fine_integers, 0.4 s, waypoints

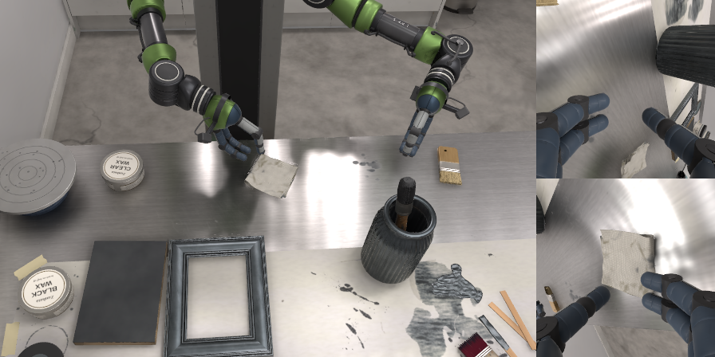R 394 8 71, 26 56 -78, -33 -71 -62, 30, tips 0 -24 146, 12 23 147, -12 23 147. L 424 357 96, 58 -38 -72, 61 -39 69, 32, tips 0 25 146, 12 -24 147, -12 -24 147. Camera 1099 -41 929, -59 8 -81, 8 100 4
39373,763,7105,-24232,5393,-1825,2976,0,-2382,14574,1151,2307,14669,-1152,2303,14677,42443,35694,9564,21342,11607,4640,3152,0,2485,14552,1152,-2381,14663,-1152,-2374,14657

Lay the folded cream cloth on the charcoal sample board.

40797,3023,6350,-27287,5127,-458,2975,0,-2374,14578,1152,2292,14674,-1152,2288,14681,42521,35709,9524,21338,11608,4630,3158,0,2472,14556,1151,-2432,14679,-1151,-2365,14673
